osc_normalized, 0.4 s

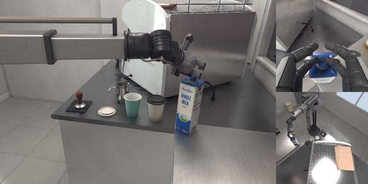R 454 -876 262, 71 -49 -50, -56 -83 0, 13, tips 18 -14 147, 18 14 146, -18 14 146, -18 -14 147. Camera -329 -797 519, 89 15 -42, 18 -98 2

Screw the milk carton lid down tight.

[-0.007, -0.009, -0.007, 0.010, 0.000, -0.446, 0.79, 0.000, 0.000, 0.000, 0.000, 0.000, 0.000, 0.000, 0.007, 0.003, 0.000, -0.009, 0.005]
